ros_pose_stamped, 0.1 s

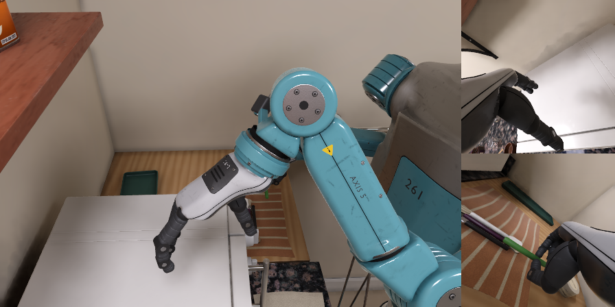R 229 -426 964, 19 -9 -98, 85 -49 21, 0, tips 18 35 106, 19 55 108, 6 45 65. L 549 -4 1318, 0 0 -100, -100 0 0, 96, tips 15 12 123, 21 -106 124, 4 -106 125. Base. Camera 652 301 1704, -32 -73 -60, -92 40 0
right_pose: {position: {x: 0.2287, y: -0.4257, z: 0.9644}, orientation: {x: 0.861, y: 0.497, z: 0.059, w: 0.085}}
right_gripper: {position: 0.0001}
right_thumb: {thumb_x: 0.0177, thumb_y: 0.0347, thumb_z: 0.1059}
right_index: {index_x: 0.0187, index_y: 0.0550, index_z: 0.1077}
right_middle: {middle_x: 0.0060, middle_y: 0.0448, middle_z: 0.0651}
left_pose: {position: {x: 0.5490, y: -0.0040, z: 1.3175}, orientation: {x: -0.707, y: 0.707, z: 0.000, w: 0.000}}
left_gripper: {position: 0.0960}
left_thumb: {thumb_x: 0.0151, thumb_y: 0.0120, thumb_z: 0.1231}
left_index: {index_x: 0.0212, index_y: -0.1056, index_z: 0.1243}
left_middle: {middle_x: 0.0041, middle_y: -0.1062, middle_z: 0.1253}
base: {forward: 0.0000, left: 0.0000, turn_left: 0.000}

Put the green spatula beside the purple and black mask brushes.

right_pose: {position: {x: 0.2586, y: -0.4041, z: 0.9596}, orientation: {x: 0.859, y: 0.494, z: 0.083, w: 0.106}}
right_thumb: {thumb_x: 0.0178, thumb_y: 0.0382, thumb_z: 0.1048}
right_index: {index_x: 0.0197, index_y: 0.0510, index_z: 0.1057}
right_middle: {middle_x: 0.0060, middle_y: 0.0448, middle_z: 0.0641}
left_pose: {position: {x: 0.5494, y: -0.0039, z: 1.3171}, orientation: {x: -0.707, y: 0.707, z: 0.000, w: 0.000}}
base: {forward: -0.0001, left: 0.0000, turn_left: 0.000}
